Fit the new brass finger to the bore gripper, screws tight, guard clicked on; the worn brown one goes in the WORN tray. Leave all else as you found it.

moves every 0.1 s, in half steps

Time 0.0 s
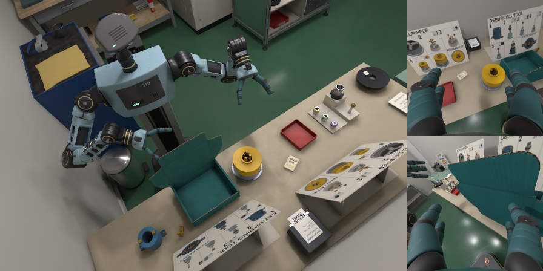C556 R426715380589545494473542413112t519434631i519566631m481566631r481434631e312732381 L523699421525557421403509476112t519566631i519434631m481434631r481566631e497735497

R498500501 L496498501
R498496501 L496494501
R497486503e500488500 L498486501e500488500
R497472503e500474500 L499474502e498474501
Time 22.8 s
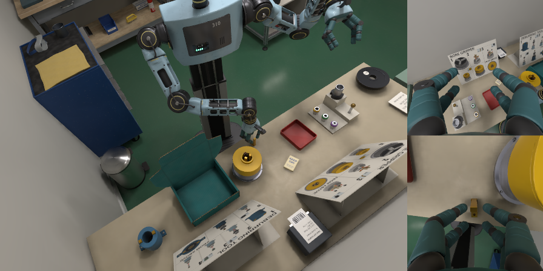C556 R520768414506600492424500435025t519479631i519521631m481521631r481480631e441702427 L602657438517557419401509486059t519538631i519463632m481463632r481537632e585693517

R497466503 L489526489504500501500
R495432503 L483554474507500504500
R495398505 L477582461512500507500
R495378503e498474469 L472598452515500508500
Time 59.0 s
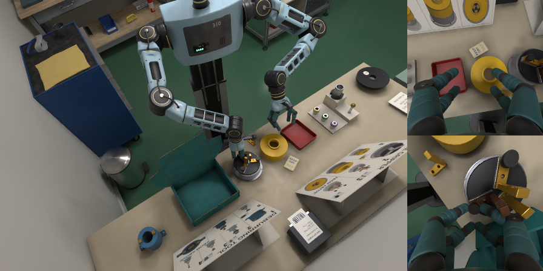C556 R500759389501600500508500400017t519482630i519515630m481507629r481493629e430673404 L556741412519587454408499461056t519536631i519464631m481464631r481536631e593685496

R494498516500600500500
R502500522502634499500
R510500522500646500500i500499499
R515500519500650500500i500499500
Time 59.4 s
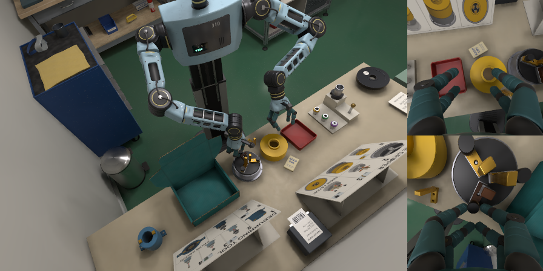C556 R500759392501600500437501422019t519481630i519516630m481508629r481492629e430675404 L555741412519587454408499461056t519536631i519464631m481464631r481536631e593685496

R519498516500650500500t500502499
R518498512502650499500
R519498507502650499500
R519500503502650499500
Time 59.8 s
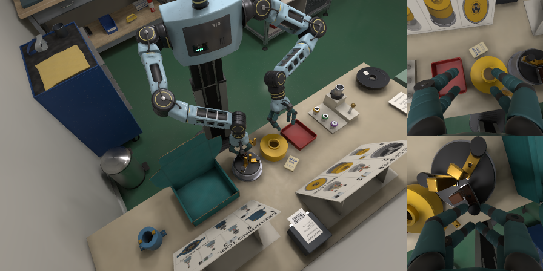C556 R504759394501600500400501501018t519482630i519516630m481508629r481492629e432678406 L555741412519587454408499461056t519536631i519464631m481464631r481536631e593685497

R520498497500640500500
R514498498500600500500i500499499
R506498500
R500500500500516500500t500501500
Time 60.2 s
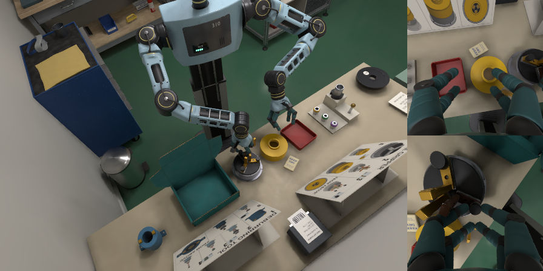C556 R507759393501600500415501553018t519482629i519517630m481508629r481492629e435680408 L555741412519587454408499461056t519536631i519464631m481464631r481536631e593685497

hold
Ri500497499
Rt499501502i500502501m500507503r500494503
Ri500503501
R497498503500490500500t500502501m500506502
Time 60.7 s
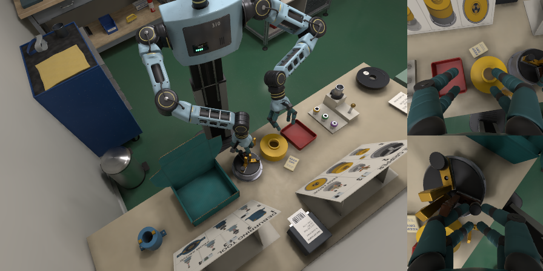C556 R507759393501600500416500554019t519483631i519518630m481512631r481488631e435680408 L555741412519587454408499461056t519536631i519464631m481464631r481536631e593685497

R489498505500450500500t500511496i500483494m500485493r500515493
R481498507500402500500t500519490i500469485m500468482r500531482
R475498507498368499500t500501500i500497501m500504501r500496501
R474498503498354499500
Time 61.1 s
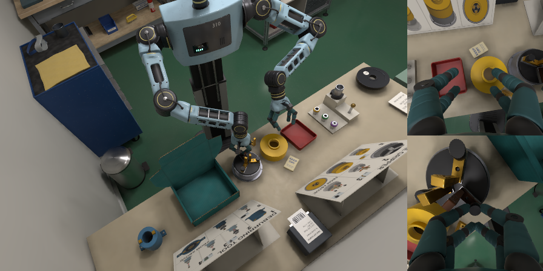C556 R505759394501600500401501511014t519485630i519515630m481506628r481494629e433679407 L556741412519587454408499461056t519536631i519464631m481464631r481536631e593685497

R474498497499352498500t500501501
R475500492500350500500
R478500487500352500500i500498500
R481498482498352501500t499504499i500497500
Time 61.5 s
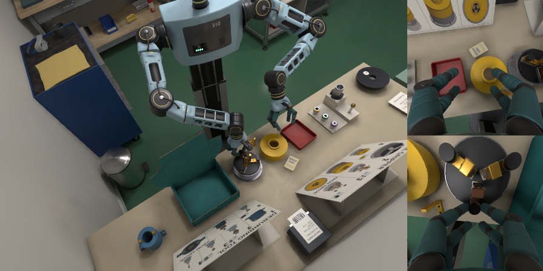C556 R501759393501600500429501429017t519483632i519516632m481514631r481486631e430676405 L556741412519587454408499461056t519536631i519464631m481464631r481536631e593685497

R486498479498352501500
R490498478498358501500t499505498
R491498484500400500500t499506498i500497499
R495500491500448500500t500506498
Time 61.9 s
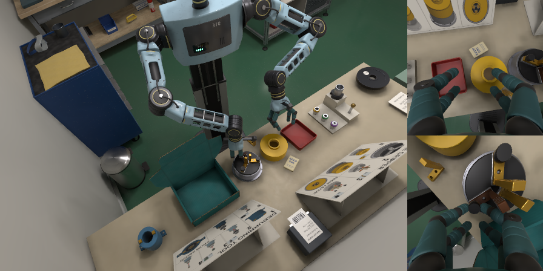C556 R500759389501600500504500400016t518483632i519516632m481514631r481486631e430673404 L556741413519587454408499461056t519536631i519464631m481464631r481536631e593685497

Rt500506498i500496498
Rt500507498
hold
Rt500502498i500500498m500505500r500495500
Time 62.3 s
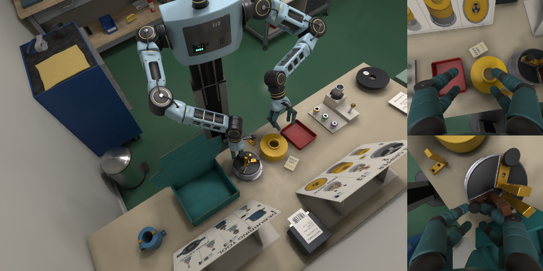C556 R500759389501600501511500401016t518484632i519516632m481515631r481486631e430673404 L555741413519587454408499461056t519536631i519464631m481464631r481536631e593685496

Ri500501498
R496498501500510500500t500501498
R498498509500552500500i500501500
R500498516500600500500i500502501
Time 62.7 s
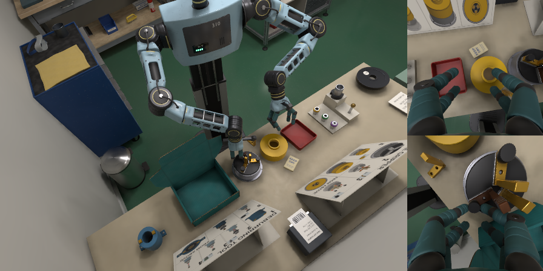C556 R499759390500600501496501400019t518482630i519517630m481519631r481481631e430673404 L555741412519587454408499461056t519536631i519464631m481464631r481536631e593685496

R504498522500634500500
R508498523500646500500t500501500
R513498519500648500500
R516498514500650500500t501501500
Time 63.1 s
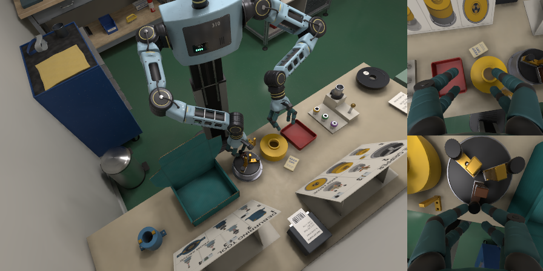C556 R501759393501600500421501438020t518482630i519518631m481519631r481481631e430676405 L555741413519587454408499461056t519536631i519464631m481464631r481536631e593685497

R517500510500650500500
R519500507500650500500
R519500503502650499500t500501500
R518498499502642499500
